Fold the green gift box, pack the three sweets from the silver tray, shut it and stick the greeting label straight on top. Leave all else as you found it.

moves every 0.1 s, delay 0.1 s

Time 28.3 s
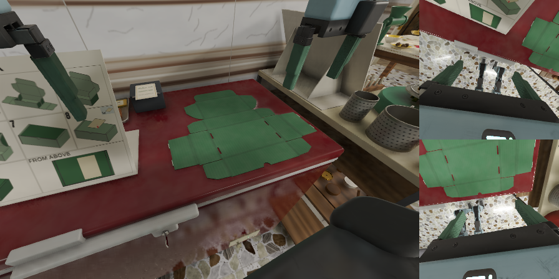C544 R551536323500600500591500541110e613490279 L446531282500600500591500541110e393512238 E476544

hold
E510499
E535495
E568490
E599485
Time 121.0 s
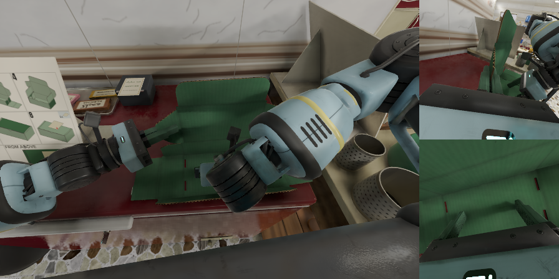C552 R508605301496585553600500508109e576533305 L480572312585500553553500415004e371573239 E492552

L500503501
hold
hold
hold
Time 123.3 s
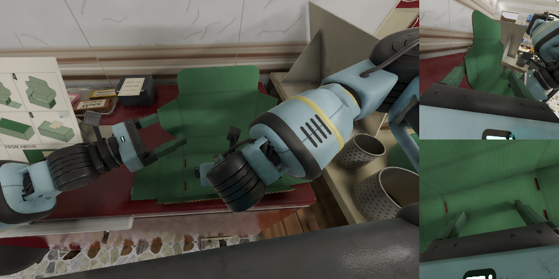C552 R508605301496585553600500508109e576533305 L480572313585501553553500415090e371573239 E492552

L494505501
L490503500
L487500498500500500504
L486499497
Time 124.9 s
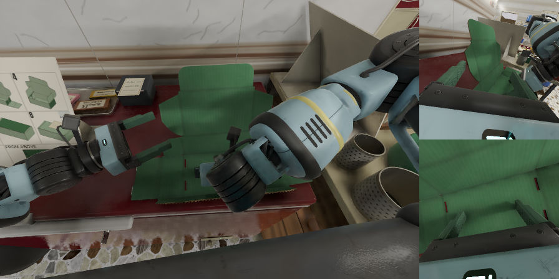C552 R508605301496585553600500508109e576533305 L471572311585501553553500415100e365563234 E492552

L499505503499502507465
L497507505499503510500
L495509505499504512467
L495510505498504513500
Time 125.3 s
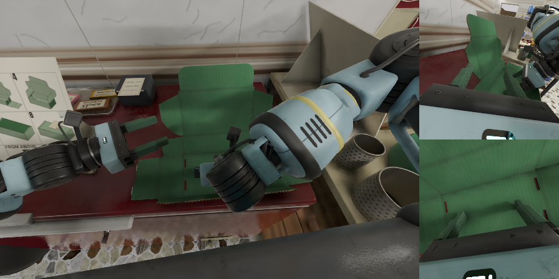C552 R508605301496585553600500508109e575533305 L470575312586511550550505414058e364550238 E492552

L495510506498504514500e505456514
L495511506498504515477
L495511506498504516500
L495511506499505516472
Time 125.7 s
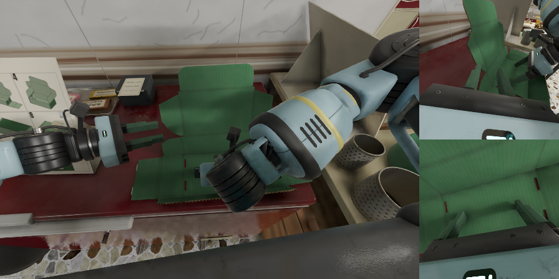C552 R508605301496585553600500508109e575533305 L468579314584530545543513411021e368531245 E492552

L496512507499505516500
L498513510498504516500
L501514513498504516500
L502515515498504516500
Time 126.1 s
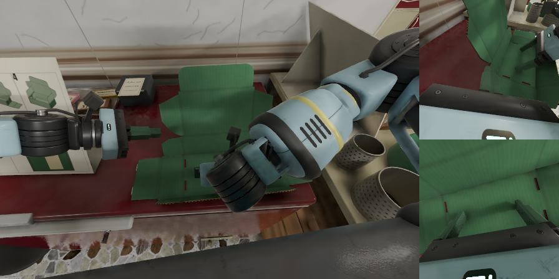C552 R508605301496585553600500508109e576533305 L466584317578550538533520408000e379513253 E492552

L503514515498505516500e536473522
L504515515499504515500e531484520
L504519514499503512500e526493519
L505522510499502508500e519503518
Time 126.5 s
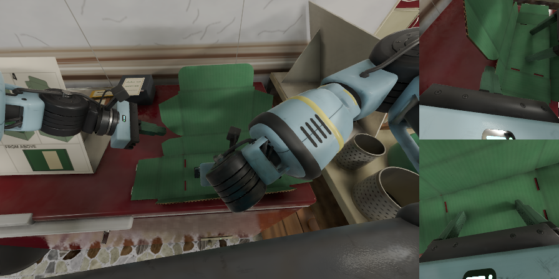C552 R508605301496585553600500508109e575533305 L468590323567567533522525406000e393505262 E492552

L507525504500501504500e509513514
L506522498e501514509
L503515491e497509503
L500505488e494502497
